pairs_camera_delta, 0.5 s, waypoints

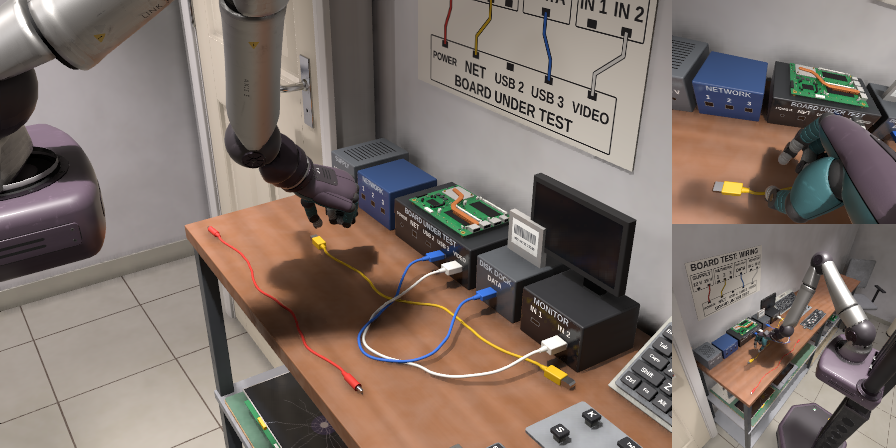R -8 -8 1207, -2 64 77, 98 -14 14, 15, tips 15 26 125, 15 68 126, 7 43 74, -10 40 66, -22 39 60. Base. Camera 637, -5 -88 -47

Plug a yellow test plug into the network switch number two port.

position x=-36 y=+16 z=+38 rotation rx=-1.1 ry=-11.5 rz=-5.8 grip=-1 thumb thumb_x=+1 thumb_y=+0 thumb_z=+0 index index_x=+0 index_y=+0 index_z=+0 middle middle_x=+0 middle_y=+0 middle_z=+0 ring ring_x=+0 ring_y=+0 ring_z=-1 little little_x=+0 little_y=+0 little_z=+0 | base forward=+0 left=+0 turn_left=+0.0
